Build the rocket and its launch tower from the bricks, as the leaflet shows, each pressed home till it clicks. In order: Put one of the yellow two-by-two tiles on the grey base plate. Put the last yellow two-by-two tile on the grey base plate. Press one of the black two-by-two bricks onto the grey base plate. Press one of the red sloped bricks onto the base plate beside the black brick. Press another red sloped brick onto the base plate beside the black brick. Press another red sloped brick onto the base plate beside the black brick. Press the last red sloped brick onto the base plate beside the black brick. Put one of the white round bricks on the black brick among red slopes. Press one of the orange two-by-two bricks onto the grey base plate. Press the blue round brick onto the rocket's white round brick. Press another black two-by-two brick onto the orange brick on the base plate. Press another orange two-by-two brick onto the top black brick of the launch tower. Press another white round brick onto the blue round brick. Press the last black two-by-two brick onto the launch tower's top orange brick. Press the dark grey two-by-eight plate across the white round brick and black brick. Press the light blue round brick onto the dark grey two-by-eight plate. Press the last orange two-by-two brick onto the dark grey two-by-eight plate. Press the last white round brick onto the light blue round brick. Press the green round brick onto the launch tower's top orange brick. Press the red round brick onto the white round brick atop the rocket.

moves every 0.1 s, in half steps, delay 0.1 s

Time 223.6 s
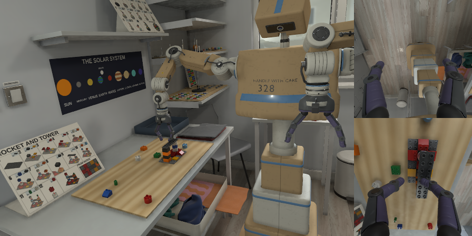C515 R475615564502600498588497452033t500473645i500523646e500505596 L602573425496600501413496549126t500575646i500426647e651497423

R503508500i500505501
R504512499i500506502
R503514500i500507503
R503516500i500508503
R503520500i500509504
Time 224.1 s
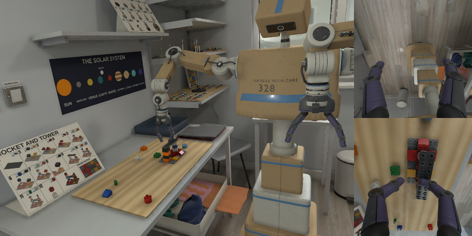C515 R475616564502600498588497452033t500472646i500522643e499506595 L602573425495600501413496549126t500575646i500426647e651497423

R503524500
R500522503i500513506
Ri500515507
R500520503i500516508
Ri500516508
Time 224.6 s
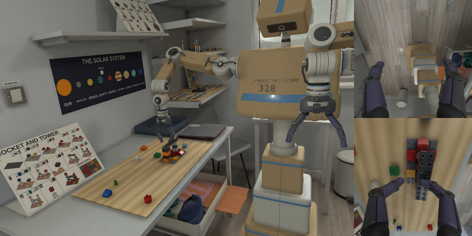C515 R475617564503600497588496452032t500472646i500521642e498507595 L602574425495600501413495549126t500575646i500426647e651497423

R503520500i500517509
R503514500i500519509
R501504502i500520509
R501496502i500522508
R503492500i500523506
R506490498
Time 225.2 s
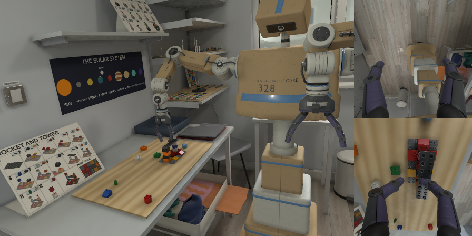C515 R474616564502600498588497452034t500472646i500523647e499506595 L602573425496600501413496549126t500575646i500426647e651497423

Ri500517502
Ri500508500
Ri500501500
R504498502i500498499
Ri500495499
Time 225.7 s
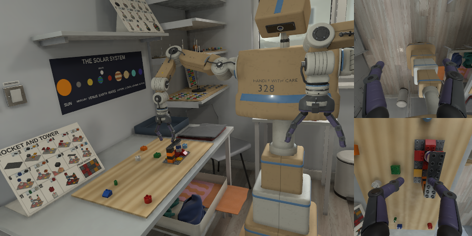C515 R475615564502600498588497452053t500472646i500542650e499505595 L602573425495600501413496549126t500575646i500426647e651497423

Ri500493499
Ri500490498
Ri500490497
hold
R514492495i500496499
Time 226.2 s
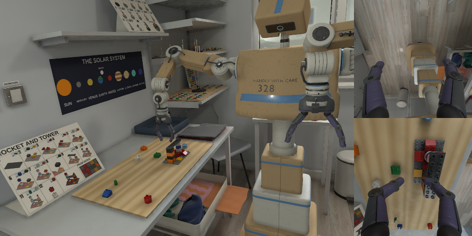C515 R475615564502600498588497452040t500472646i500529647e500505595 L602573425496600501413496549126t500575646i500426647e651496423

R527486486
R534488482i500499500
R532498483
R523508490
R510514497499500498500
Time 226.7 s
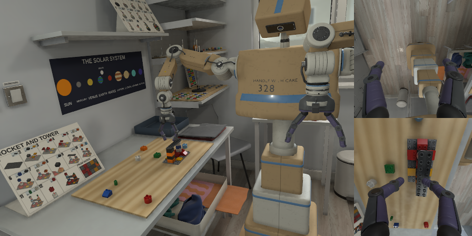C515 R481614560501600498588498452039t500472646i500527647e500504596 L602573425495600501413496549126t500575646i500426647e651497423

R503514500
R501512502
R501514502
R501516502
R500516503
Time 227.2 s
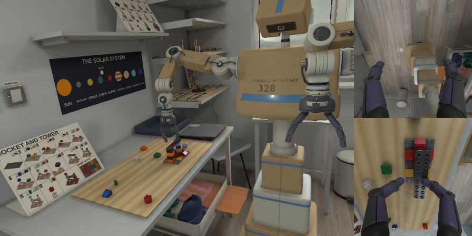C515 R482616560503600497588496452038t500472646i500526645e499506595 L602573425495600501413495549126t500575646i500426647e651496423

Ri500502503
R498506504
R500498503i500502504
R500492503
R501490502
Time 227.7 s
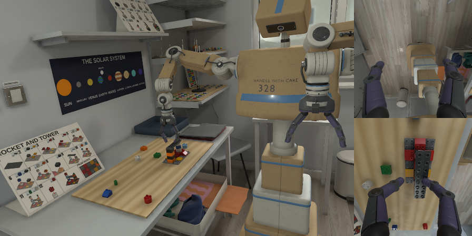C515 R481616560503600497588496452038t500472646i500527647e499506595 L602573425496600501413496549126t500575646i500426647e651497423

R500494503
R496498505
R496504505i500499499
R498508504
R501508502i500499498
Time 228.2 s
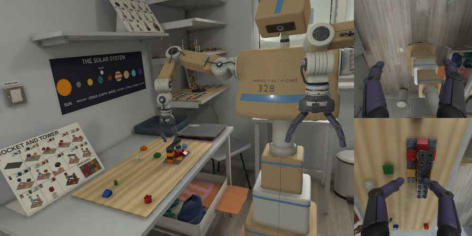C515 R480616561502600497588497452039t500472646i500528648e499505595 L602573425495600501413496549126t500575646i500426647e651497423

R503508500
R503512500
R501516502
R501516502i500502502
R500516503i500502502
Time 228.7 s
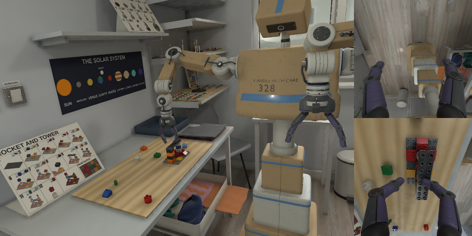C515 R480618561503600497588496452036t500472646i500525643e498507595 L602573425495600501413495549126t500575646i500426647e651496423

R500506503i500502503
R501494504
R502484503i500503504
R504478502i500504504
R506480501i500502502
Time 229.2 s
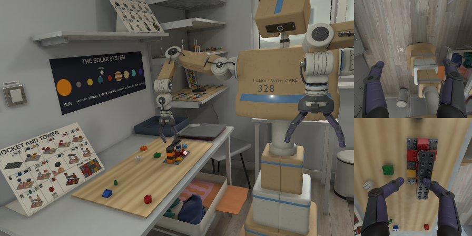C515 R480616561503600497588496452039t500472646i500528647e499505595 L601573425496600501413496549126t500575646i500426647e651497423

Ri500499500
hold
Ri500499499
Ri500500499
R504484502
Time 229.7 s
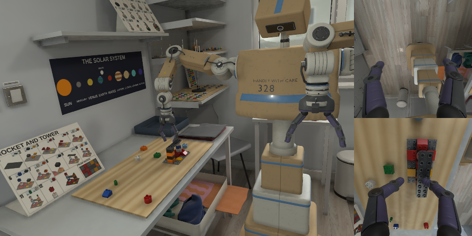C515 R480615561502600497588497452038t500472646i500527647e500505595 L602573425496600501413496549126t500575646i500426647e651497423

R508466507
R523468533500502500500e529472521
R541484567e542466531
R554508587500504500500
R561524595500506500500
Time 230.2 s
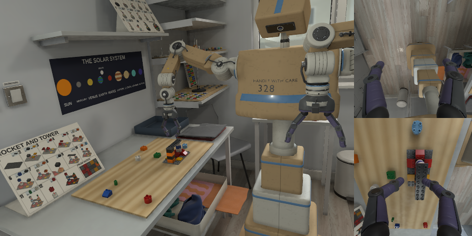C515 R486611570502600498587497451039t500472646i500527647e505499599 L602573425496600501413496549126t500575646i500426647e651497423

R561534595500506500500
R558536592500506500500
R549546576500506500500
R533556553
R519554528e486544508
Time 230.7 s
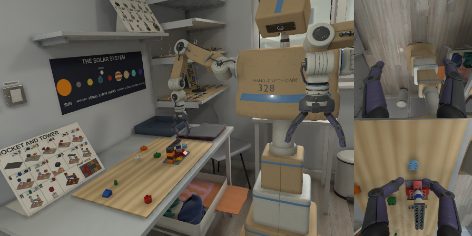C515 R499621591502600497584497446039t500472646i500527647e513497606 L602573425495600501413496549126t500575646i500426647e651496423

R510540513501502502500
R504520502
R503506500
hold
hold
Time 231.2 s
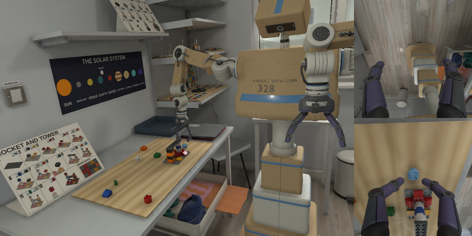C515 R500629594502600498584497446039t500472646i500527647e511504607 L602573425495600501413496549126t500575646i500426647e651497423

R503516500502500499500
R504534502
R503536500
R503528500
R503518500
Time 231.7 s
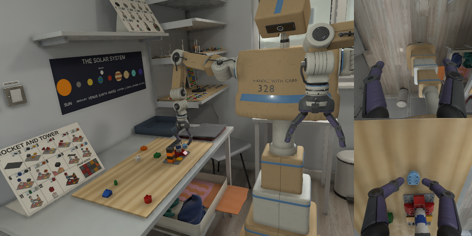C515 R500635594502600498584497446039t500472646i500527647e507509605 L601573425496600501413496549126t500575646i500426647e651497423

R503510500
hold
hold
hold
Rt500511500i500488500
hold
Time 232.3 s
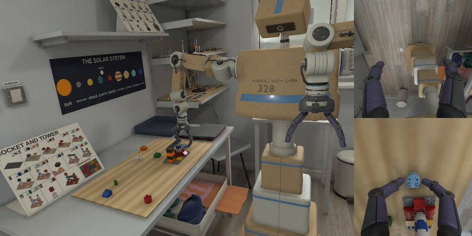C515 R500638594502600498584497446038t500473646i500527647e505511604 L602573425496600501413496549126t500575646i500426647e651497423

R503498500498500501500t500512500i500488500
Rt500501499i500496498
R503498500t500504497i500491496
Rt500508496i500486494
Ri500488495
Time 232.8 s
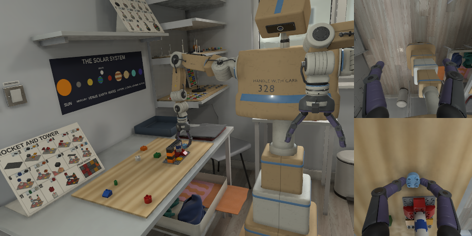C515 R500638594502600498584497446027t500478646i500521647e506511605 L602573425496600501413496549126t500575646i500426647e651497423

Rt500510497i500487496
R503484500
R501462502
R500430497500498500500
R498402491500496500500
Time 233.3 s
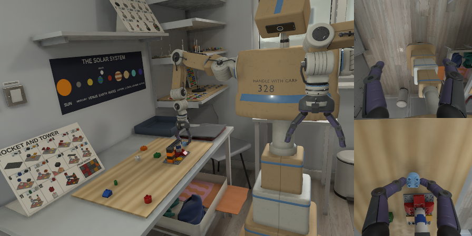C515 R500633594502600498584497446027t500478646i500521646e507509606 L602573425496600501413496549126t500575646i500426647e651497423

R490398465500492500500
R477418427499490498500e509458485
R468442403499490498500
R467464402500494500500
R473480420500496500500
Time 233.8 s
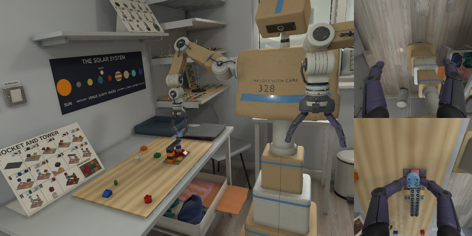C515 R495613579502600498588497452027t500478646i500521646e513495604 L602573425496600501413496549126t500575646i500426647e651497423

R483492442
R492498471
R499500488
hold
hold
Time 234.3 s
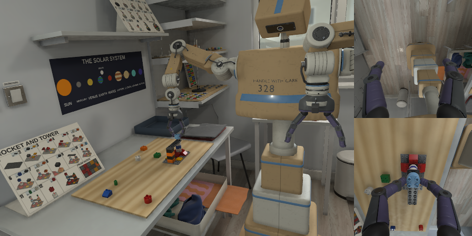C515 R491612568502600498588497453027t500478646i500521646e506498600 L602573425495600501413496549126t500575646i500426647e651497423

hold
R503502500500498500500t500514495i500481493
R504506502t500516494i500478491
R504506502i500477491
R504504502
hold
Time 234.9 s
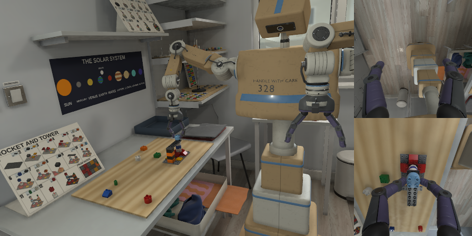C515 R491614568502600498589497454026t500479646i500521646e506499600 L602573425496600501413496549126t500575646i500426647e651497423

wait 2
R501498502
R501500502501502502500
hold
R504502502
R504504502
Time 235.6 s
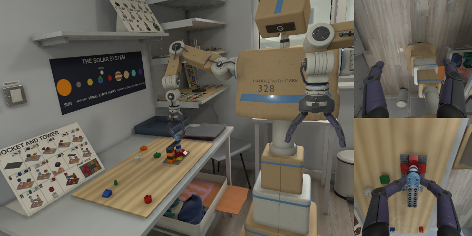C515 R491614568502600499588498453026t500479646i500521646e505499599 L602573425496600501413496549126t500575646i500426647e651497423

R504506502
R503506500500500500500
R503510500
R503512500
R503510500
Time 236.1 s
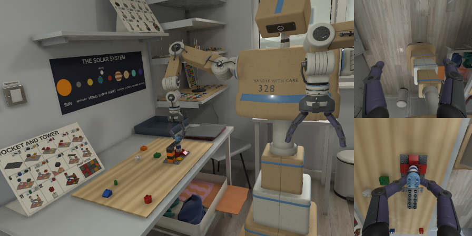C515 R491616569502600499588498453025t500479645i500521646e504501599 L602573425495600501413496549126t500575646i500426647e651497423

R503508500
hold
R503502500
R503496500
hold
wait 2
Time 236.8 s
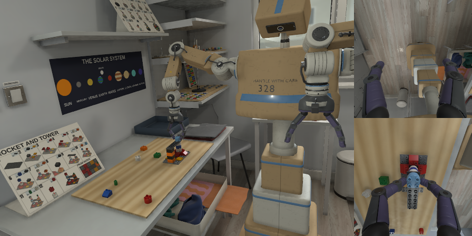C515 R491616569502600499588498453026t500479645i500521646e504500599 L601573425496600501413496549126t500575646i500426647e651497424

Rt500511496i500483494
Rt500504499i500494499
Rt500499500i500501500
Rt500497500i500503500
Rt500496500i500504500
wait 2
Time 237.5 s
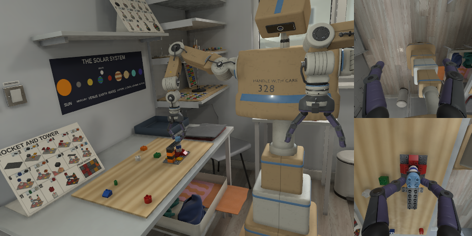C515 R491616569502600499588498453032t500476646i500524646e504500599 L602573425496600501413496549126t500575646i500426647e651497423

Rt500499500
Rt500499500i500501500
Rt500499500
Rt500499500
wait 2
R504472502500498500500t500499500i500501500
R501450507502492499500
R484446535503476498500
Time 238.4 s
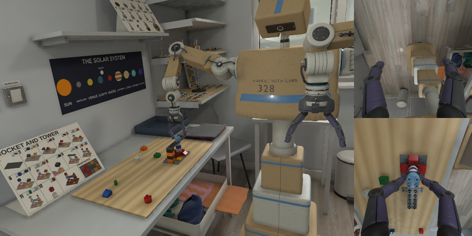C515 R491614569502600499588498453038t500473646i500527646e505499599 L601573425496600501413496549126t500575646i500426647e651497423

R467462568506458498500
R452492598508442497500
R446522610509434498500
R444538614510428500500
R444542614512426503500
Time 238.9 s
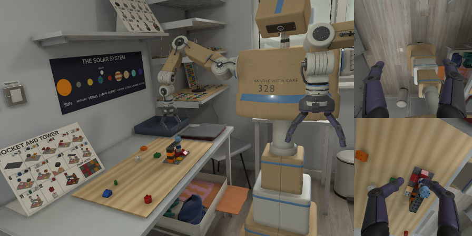C515 R481610590504600506600497496039t500472646i500528647e508495600 L602573425495600501413496549126t500575646i500426647e651497423

R447540612511426504500
R447540612512424506500
R447540612511428507500
R448542609509432508500
R451538604507440509500
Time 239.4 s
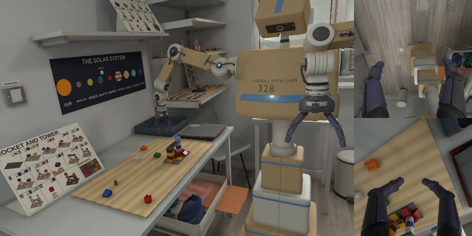C515 R468620617496599514585497552039t500472646i500528647e503503598 L602573425495600501413496549126t500575646i500426647e651497423

R457532591506452508500
R469522567505470506500
R480514543504482505500
R490506520
R499500506500498503500
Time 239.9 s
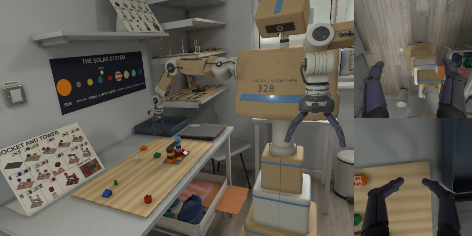C515 R457628638486598515561497580039t500472646i500528647e498520597 L602573425495600501413496549126t500575646i500426647e651497423

hold
hold
hold
B505500500
B514500500
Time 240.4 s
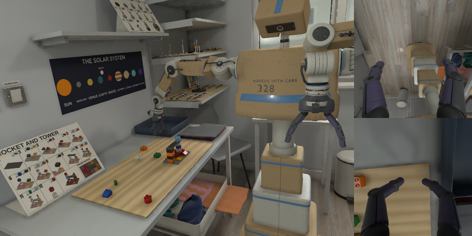C515 R456629639485598514560497580039t500472646i500528647e498520598 L602573425496600501413496549126t500575646i500426647e651497423

R500496497 B524500500
B532500501
B539499501
B544499501
B546500500
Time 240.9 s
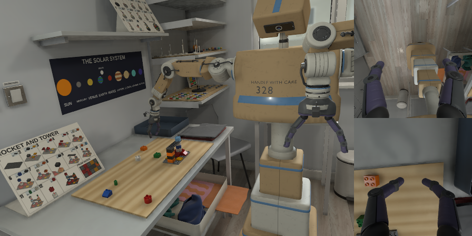C515 R450629627485598514560498580039t500472646i500528647e491520586 L595573414495600501413496549126t500575646i500426647e645497412

B545500500
B542500501
B538499501
B530499500
B522500500
